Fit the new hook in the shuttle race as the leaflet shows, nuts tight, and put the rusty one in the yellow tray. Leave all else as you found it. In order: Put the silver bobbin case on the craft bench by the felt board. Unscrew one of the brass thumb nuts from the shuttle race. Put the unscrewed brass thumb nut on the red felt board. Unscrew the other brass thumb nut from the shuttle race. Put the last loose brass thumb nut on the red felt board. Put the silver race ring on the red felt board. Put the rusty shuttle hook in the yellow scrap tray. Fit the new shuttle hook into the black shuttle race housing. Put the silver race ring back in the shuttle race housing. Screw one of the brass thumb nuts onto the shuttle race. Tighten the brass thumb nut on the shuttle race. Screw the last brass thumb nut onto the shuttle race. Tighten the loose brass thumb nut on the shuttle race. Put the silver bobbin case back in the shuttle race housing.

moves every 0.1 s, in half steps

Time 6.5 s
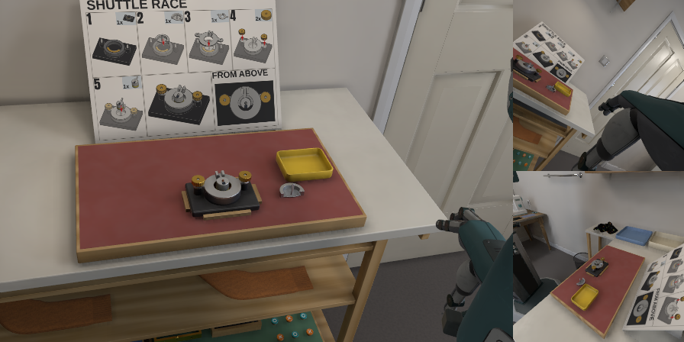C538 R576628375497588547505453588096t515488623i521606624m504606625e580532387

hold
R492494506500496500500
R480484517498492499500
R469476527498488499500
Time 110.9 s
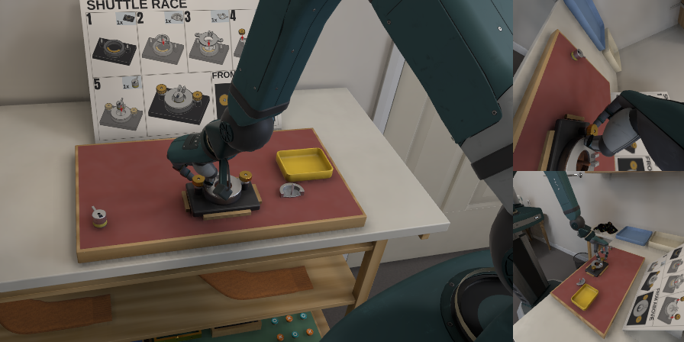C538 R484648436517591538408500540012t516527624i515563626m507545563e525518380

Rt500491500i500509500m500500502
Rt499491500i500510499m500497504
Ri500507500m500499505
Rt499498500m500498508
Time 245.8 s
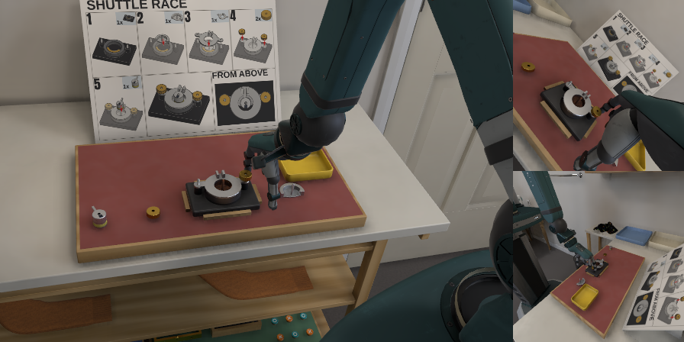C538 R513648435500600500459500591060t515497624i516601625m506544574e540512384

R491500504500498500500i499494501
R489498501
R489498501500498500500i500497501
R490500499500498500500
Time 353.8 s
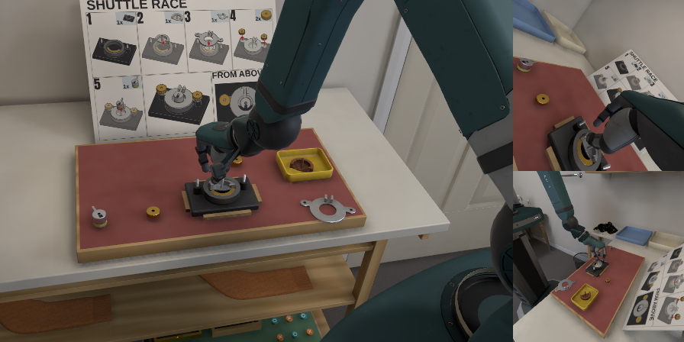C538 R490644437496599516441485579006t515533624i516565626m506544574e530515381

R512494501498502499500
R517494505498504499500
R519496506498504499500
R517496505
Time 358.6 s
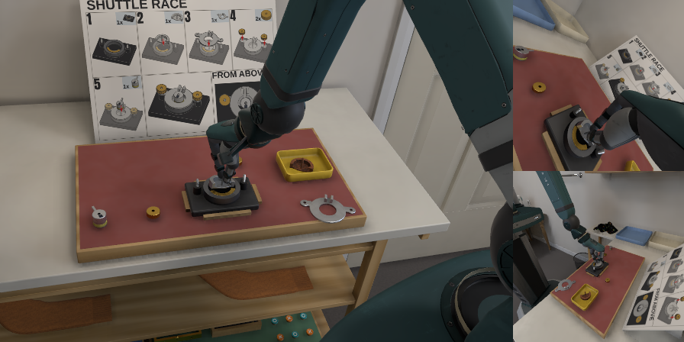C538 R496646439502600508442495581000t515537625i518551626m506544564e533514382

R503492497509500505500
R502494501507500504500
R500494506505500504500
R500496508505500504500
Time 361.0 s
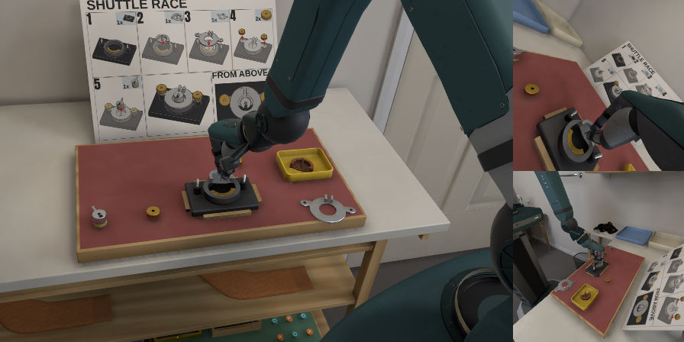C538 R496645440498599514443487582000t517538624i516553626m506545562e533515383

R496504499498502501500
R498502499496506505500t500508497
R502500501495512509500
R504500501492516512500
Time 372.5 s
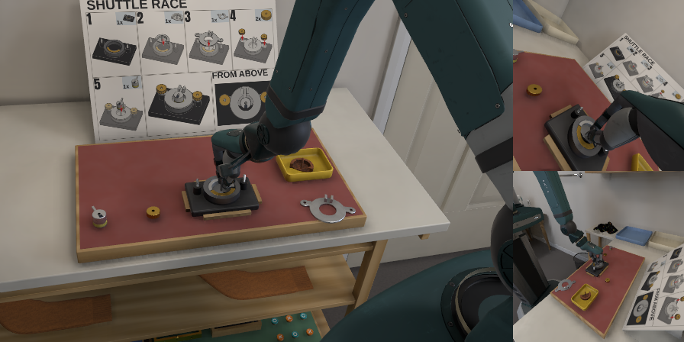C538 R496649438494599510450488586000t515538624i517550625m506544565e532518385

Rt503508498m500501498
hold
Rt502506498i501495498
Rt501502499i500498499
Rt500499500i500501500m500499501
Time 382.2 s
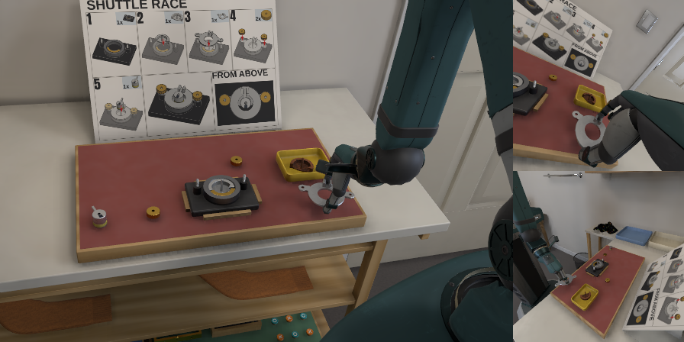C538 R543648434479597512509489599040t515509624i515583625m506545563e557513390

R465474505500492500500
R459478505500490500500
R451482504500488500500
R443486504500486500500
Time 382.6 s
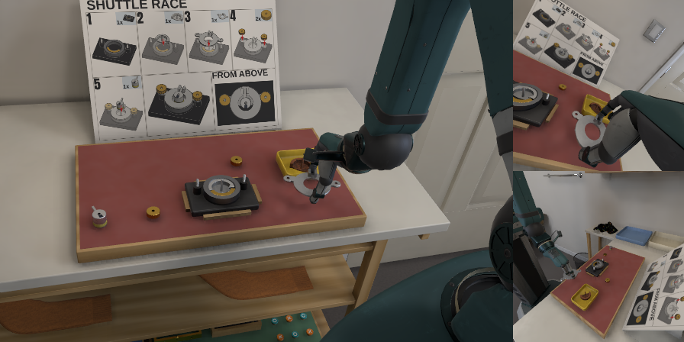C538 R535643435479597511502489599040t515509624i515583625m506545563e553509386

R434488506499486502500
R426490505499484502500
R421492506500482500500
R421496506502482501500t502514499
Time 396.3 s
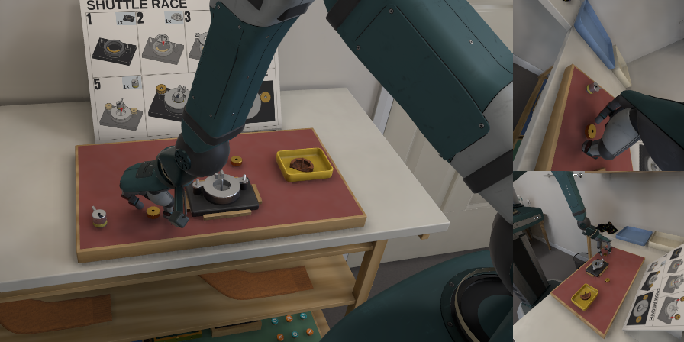C538 R466656423511594532406500533024t515519625i515573625m507543574e514524376

R502510499
hold
R500500500
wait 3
Rt500506500i500495500
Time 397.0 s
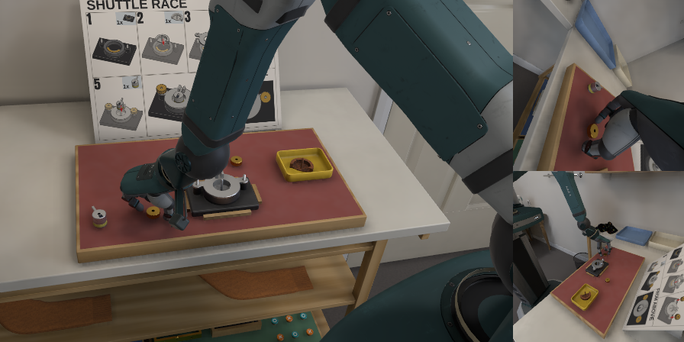C538 R466657422511594532406500533024t515520625i515573625m507543574e513525376

hold
Rt500506500i500495500
Rt500505500i500495500
Rt500505500i500495500
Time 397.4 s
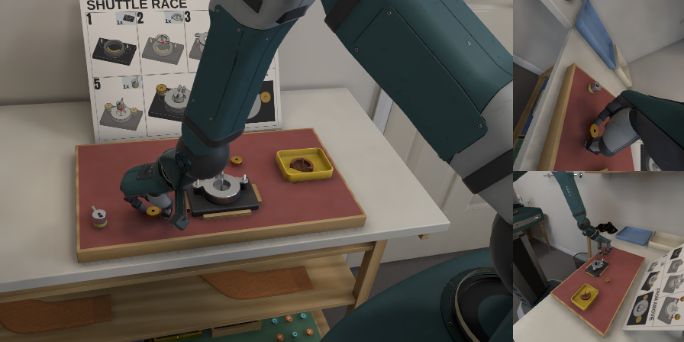C538 R466657422511594532406500533014t515527625i515567626m507543574e513525376

Rt500505500i500495500
Rt500505500i500494500
Rt500501499i500498499
Rt501505498i501494498m500500499
R502496501t501510497i502490497m500500497
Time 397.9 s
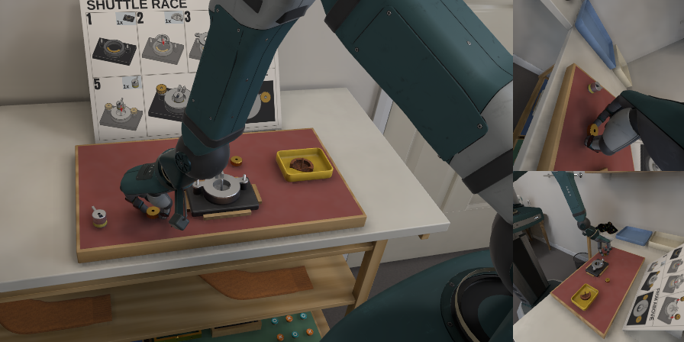C538 R466657422511594532406500533010t515528624i515564625m507543574e513525376

R501486502t501513497i502489497
R503476503m500500497
R503472503i501489497m500500497
R503470503m500500497
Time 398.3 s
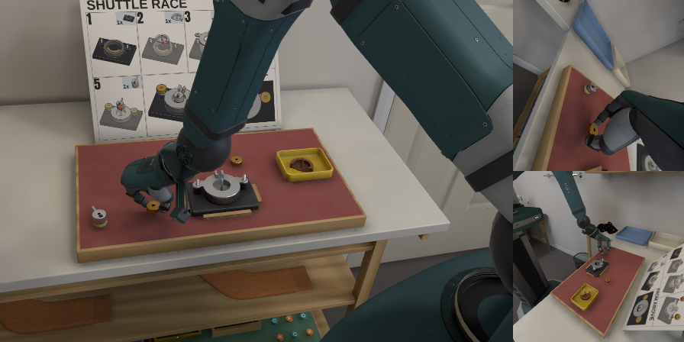C538 R467653423512594532406500533008t515530624i516563625m507544571e515522375

R503472503500502500500m500500497
R508474507
R516480515500504500500m500500497
R526480524500508500500
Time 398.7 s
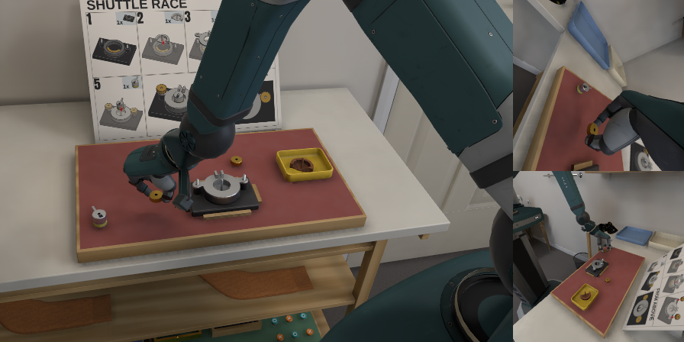C538 R468648424512594532406500535008t515530624i515563625m507544567e518518374

R535478529500510500500
R536476527500510500500m500500497
R532478526500508500500
R527486522500506500500
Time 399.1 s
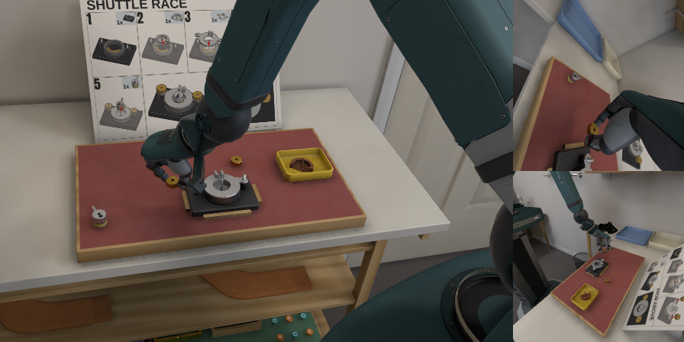C538 R475643430514594531409500541008t515530624i515563625m507544564e522514375

R525494520500506500500m500501499
R525500520500506500500
R529500523500508500500
R529500523500508500500
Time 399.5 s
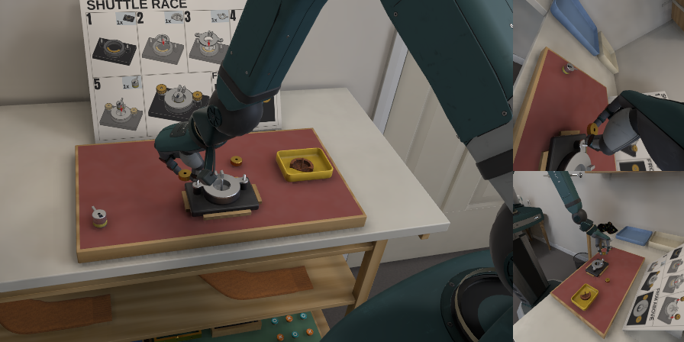C538 R480643434515594530411500545009t515530624i515563625m507545563e525514376

R527502520500506500500
R521504514501504498500
R510506507
R503506503
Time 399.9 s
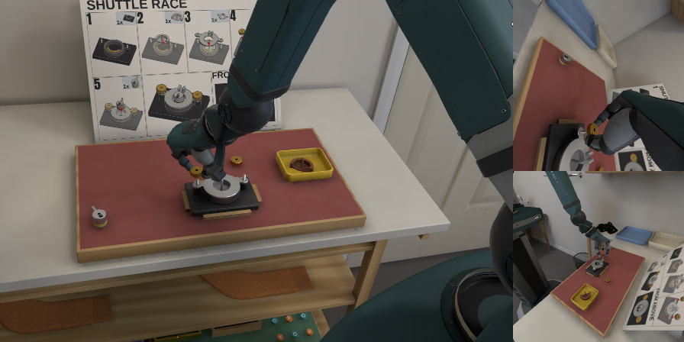C538 R484643437516594530412500548009t515530624i515563625m507545563e527514378

R500508500
R500506500
hold
hold
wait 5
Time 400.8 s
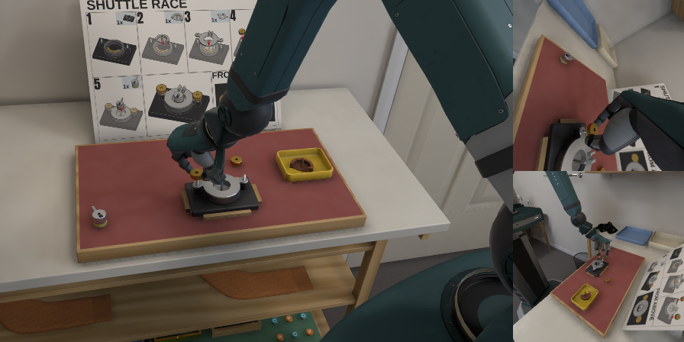C538 R484645437516594530412500548009t515530624i515563625m507545563e526515379

R502502499507498504500
R505504497513496506500
hold
R502504501504498501500
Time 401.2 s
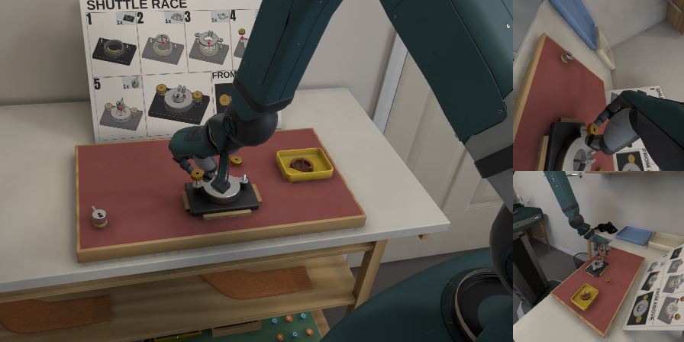C538 R484645436514592535411495546009t515530624i515563625m507545563e526516379

hold
R500504500
R500504500
R500504500
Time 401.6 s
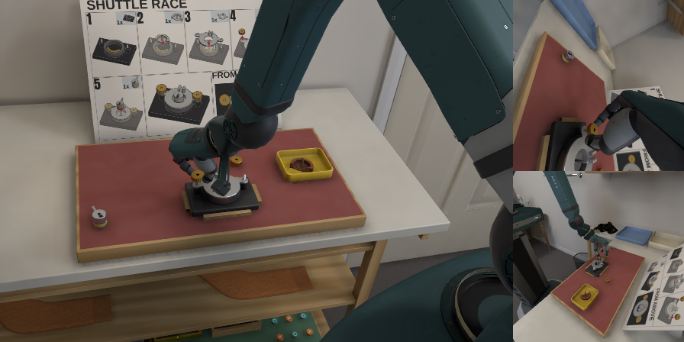C538 R484646437514592536411495546009t515530624i515563625m507545563e526516380

hold
hold
hold
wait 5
R500502500
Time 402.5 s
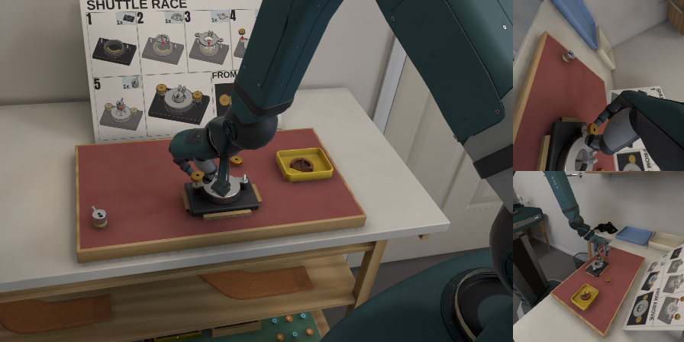C538 R484646437514592536411495546009t515530624i515563625m507545563e526517380

R500504500
R502506501498502499500
R502506501
R500504500498500499500
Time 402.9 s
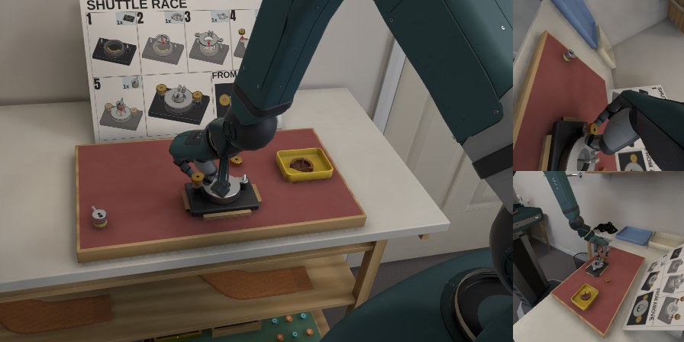C538 R484647437514593535412496547009t515530624i515563625m507545563e525517380

R500504500498500499500
hold
hold
R500500500495506503500
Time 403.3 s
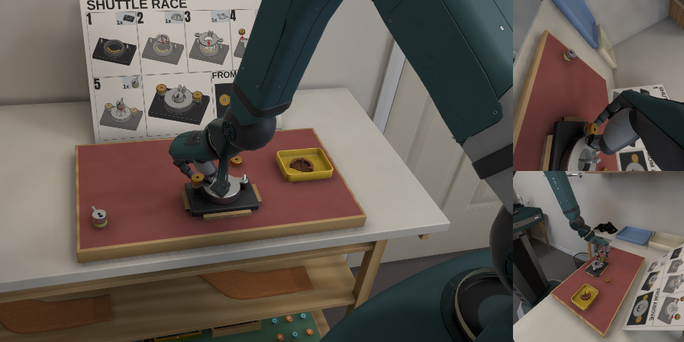C538 R484648437514593534412496547009t515531624i515563625m507545563e525518380

R501500502488514505500
R501500502485520510500
R501498502482524511500
R501500504482526513500
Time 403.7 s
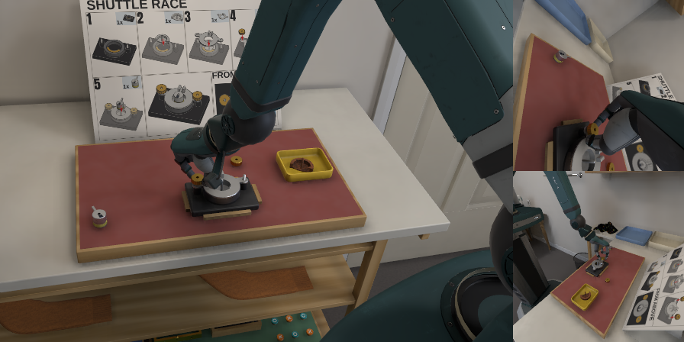C538 R484648437513596525417496556009t514531624i515564625m507545563e526517380

R501500504483526514500
R503500503485526514500
R503500503485526515500
R503500503485526515500
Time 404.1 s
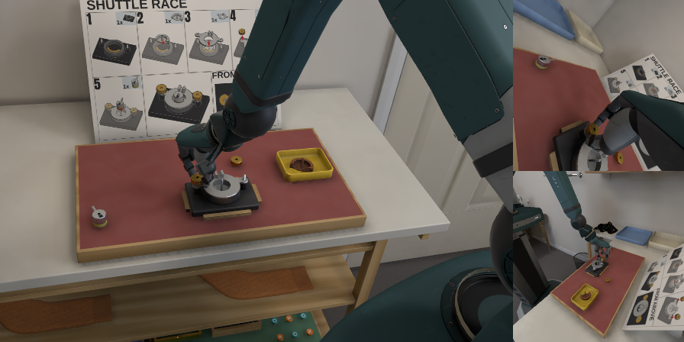C538 R485648437507599512429496571009t514531624i515563625m507545563e527517381

R503500503485526515500
R501500502487526515500
R502500501489526516500
R504500501489526516500
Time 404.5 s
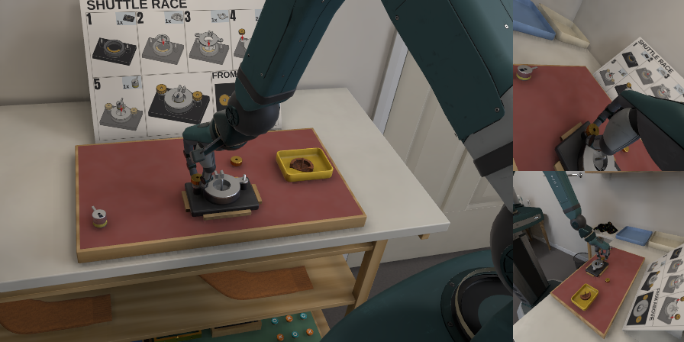C538 R485647437496600501446497584009t513530624i515563625m507545563e528517382

R504502501491526518500
R504502501491526518500t504511497
R504502501491526518500
R504502501493526519500
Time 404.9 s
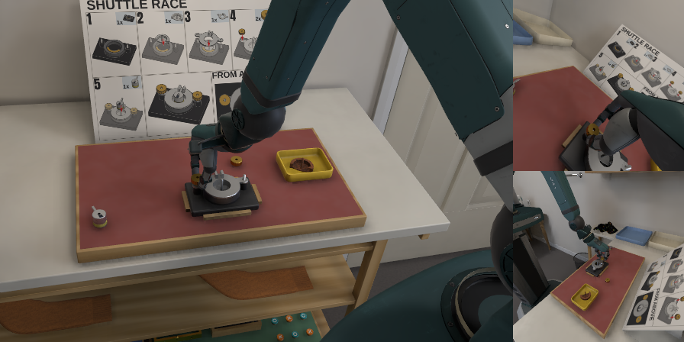C538 R485648437483599496463498593009t513530624i515563625m507545563e529517382

R502502501494526521500
R502502499494526521500
R502502499494526521500
R502502499496522520500
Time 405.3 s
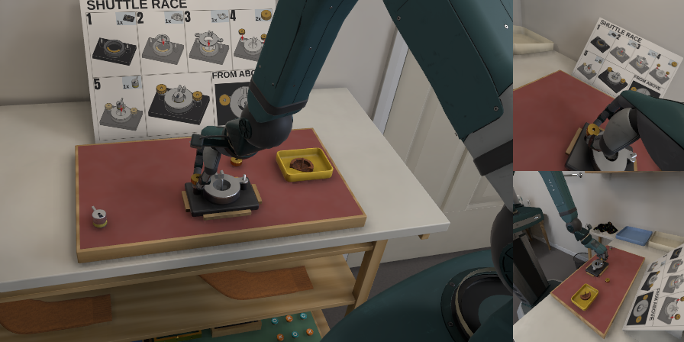C538 R485648437468595496481498598009t513530624i515563625m507545563e529518383

R502502501497518516500
R500502500499510510500t505511497
hold
hold
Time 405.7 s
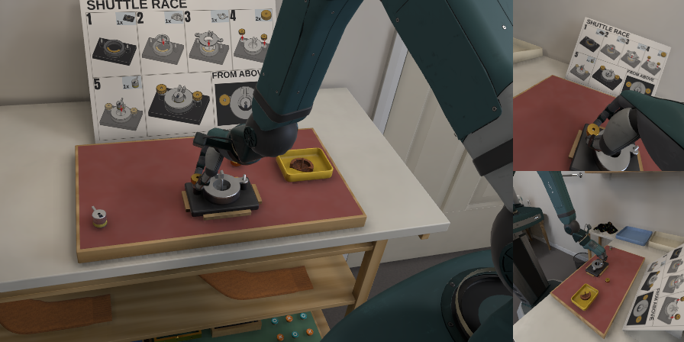C538 R485648437461592498490498599009t514530624i515563625m507545563e529519384

hold
hold
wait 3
Rt504509498i501491497
Rt501503499i500497499
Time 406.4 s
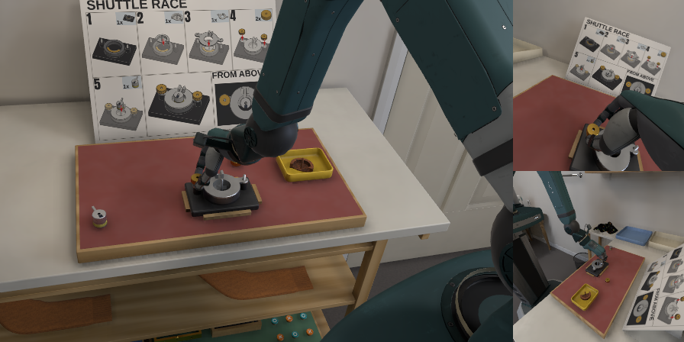C538 R485648437461592498490498599009t514530624i515563625m507545563e529519384

Rt500499500i500501500
Rt500497500i500503500
Rt500495500i500505500
Rt501492500i500508500m500498503
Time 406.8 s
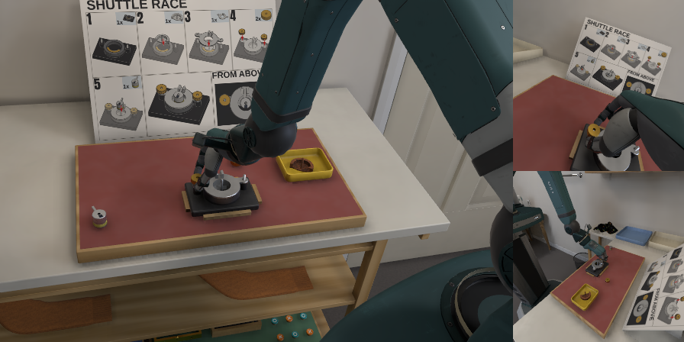C538 R485648437461592498490498599015t514526624i515568625m507545563e529519384

Rt501494500i500506500m500498507
Rt501497500i500503500m499499509
R500500500501498498500
R498500501501488488500m500501505
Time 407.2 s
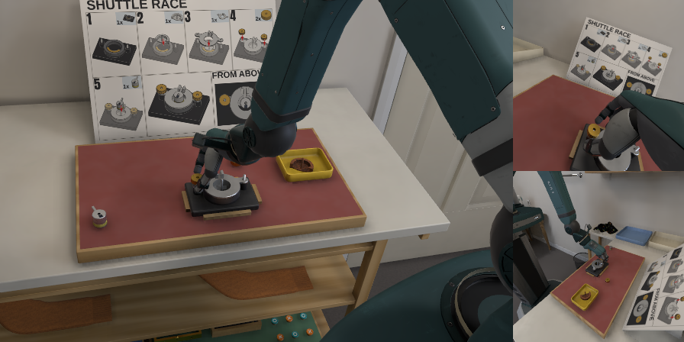C538 R485648437462592497488498599021t515522624i515572625m506543572e529519384

R496498501503474476500m500500502
R493496502508460465500m500501502
R492496500512450460500
R492498500516444459500
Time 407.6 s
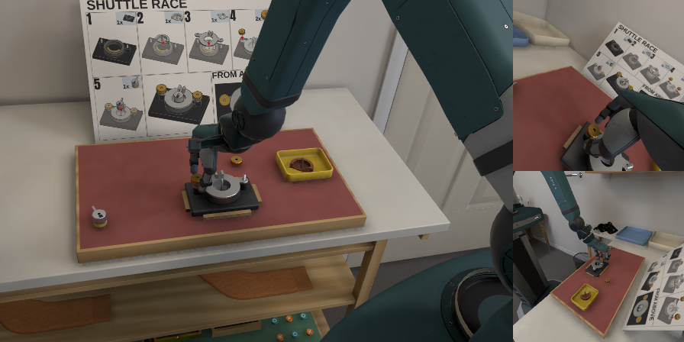C538 R485648437487599496459498591021t515522624i515572625m506544574e528518382

R493498496519442462500
R493500496523444465500
R493500494524444467500
R495502494529444471500
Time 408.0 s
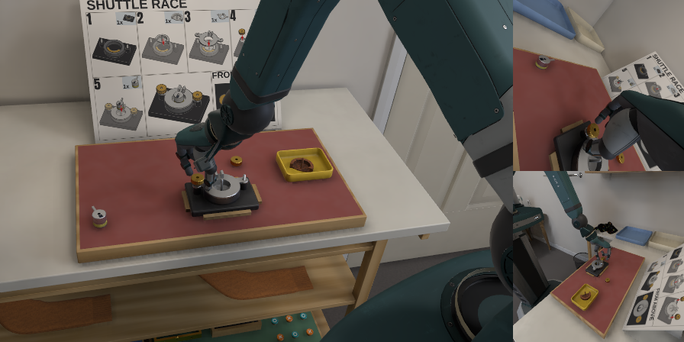C538 R484648437508599509430499571021t515522624i515572625m506544574e527517381

R496500493533446472500
R498502493531452478500
R498502493528462483500
R499502496517478490500
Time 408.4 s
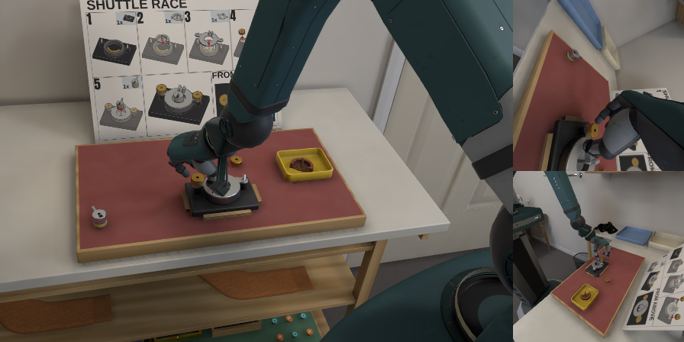C538 R484648436517592537409500541021t515522624i515572625m506544574e525518380

hold
hold
R500500500500500500500t500504500i500495500
Rt500505500
Ri500495500
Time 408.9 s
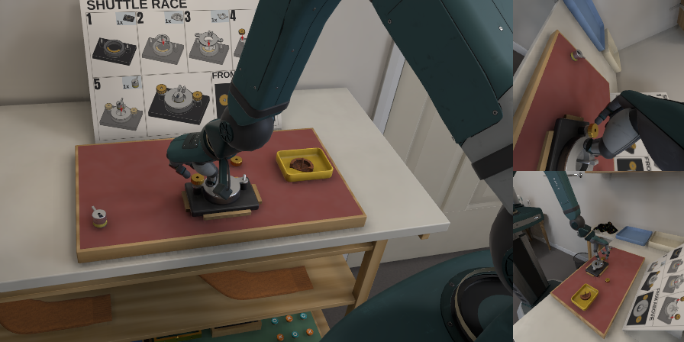C538 R484648436517591538408500540017t515525624i515569625m506544574e525518380

Rt500504500i500495500
Rt500504500i500495500
Rt500504500i500495500
Rt500504500i500494500
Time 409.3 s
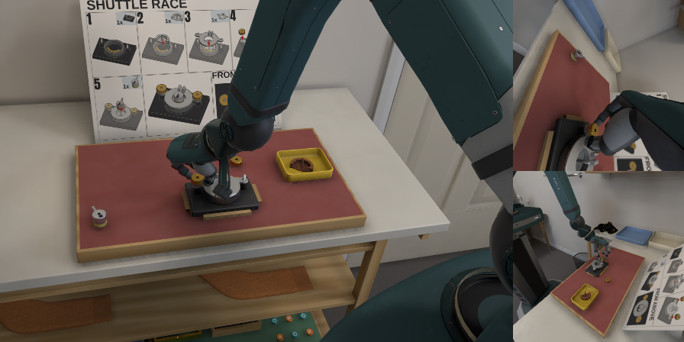C538 R484648436517591538408500540011t515529625i515564626m506544574e525518380

Rt501504499i501495499m500500499
Rt501509498i502490497m500500497
Rt501514496i502486495
Rm500500497
R500500500493508502500t501516495i502485495m500500497
R501498502486516506500m500500497
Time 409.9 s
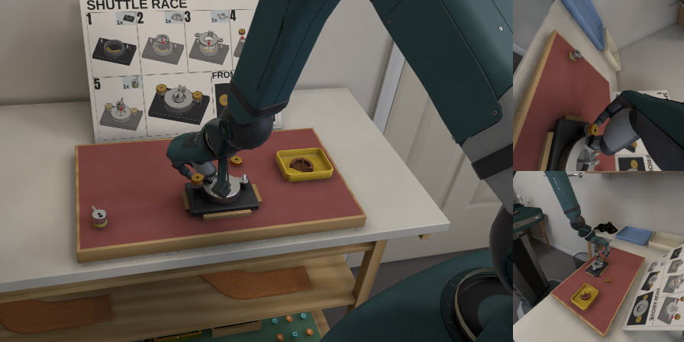C538 R484648437517592535410500543009t514530624i515562625m506544570e525518380

R501498504480526511500t503516495i503484495m500500497
R501498504477534514500m500500497
R503498505476536518500m500500497
R503498505479536517500m500500497
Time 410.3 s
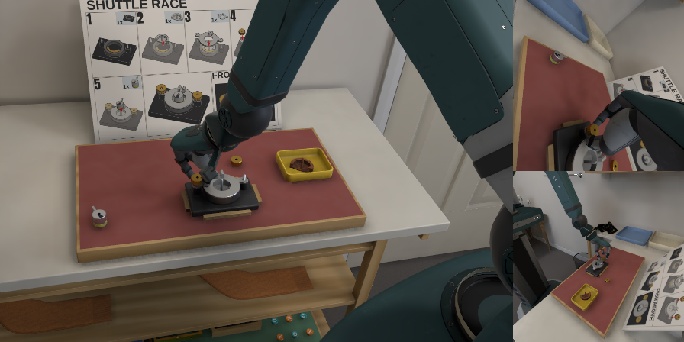C538 R484648437513597519420499560009t514530624i516562626m506544567e526517381

R503498505479536517500
R503498505480536519500m500500497
R503500503484538520500t504514496i501486495
R503500503486536521500t504509498i501491498m500501498
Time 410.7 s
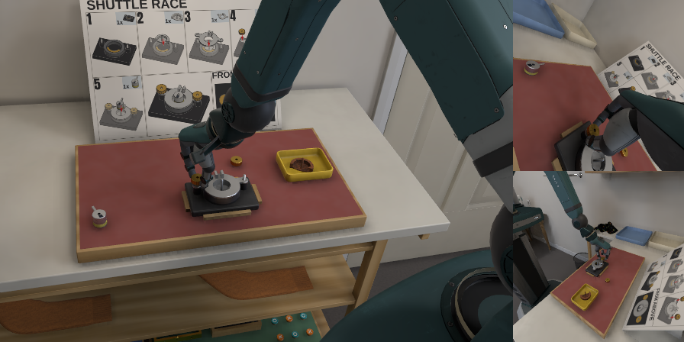C538 R484648437503600503438500579009t513530624i516562625m506544564e527517381

R505500504486536521500i500492498
R505500504487536523500t504511497i501491497
R506502502489536524500t504512497i501489496
R506502502491536524500t504514496i502487496
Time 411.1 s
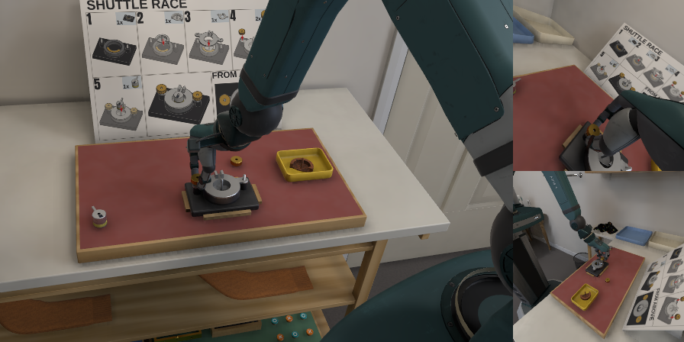C538 R485648437484599494463499593010t514529624i515562625m506545563e528517382

R506502500490536526500t504516496i502486496
R504502499492536529500t504517495i503485495
R504502499494532527500
R504502501496524522500
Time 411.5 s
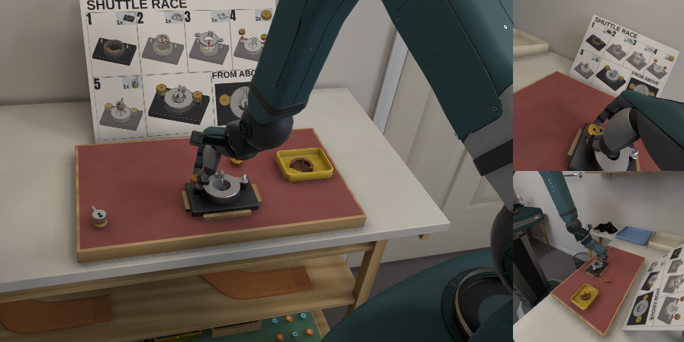C538 R485648437467594495484500599009t514530624i516562625m506545563e529518383

R502502501498514514500
hold
hold
Rt503513496i501487496
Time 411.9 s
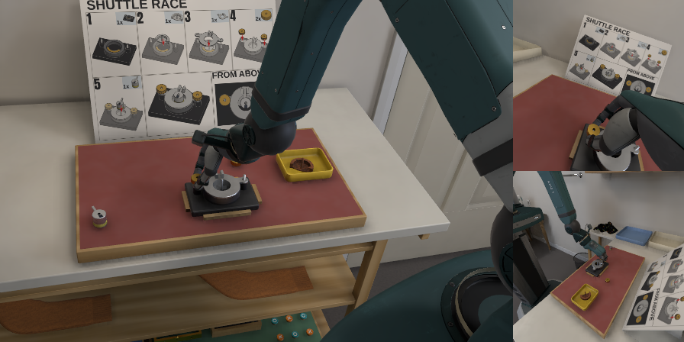C538 R485648437461592496491500600009t514530624i516562625m506545563e529519384

Rt501505499i500495499
Rt500499500i500501500
Rt500497500i500503500
Rt501495500i501505500
